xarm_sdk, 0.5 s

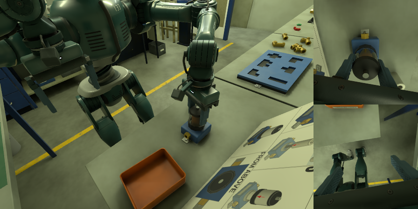R 301 -242 227, 0 0 -100, 0 -100 0, 110. L 514 14 82, 0 1 -100, -94 34 0, 50. Base. Camera 701 -312 455, -58 50 -65, 71 69 -10
right.set_servo_cartesian([301.5, -241.9, 227.2, -179.9, 0.0, -0.1])
right.set_gripper_position(850)
left.set_servo_cartesian([514.1, 14.0, 82.1, 180.0, 0.3, -109.9])
left.set_gripper_position(385)
base.move(0.0, 0.0, 0.0)

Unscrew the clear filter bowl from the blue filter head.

right.set_servo_cartesian([301.5, -241.7, 227.2, -179.9, 0.0, -0.1])
left.set_servo_cartesian([514.1, 14.1, 82.2, 179.7, 0.0, -75.1])
left.set_gripper_position(308)
base.move(-0.2, -0.1, 0.0)
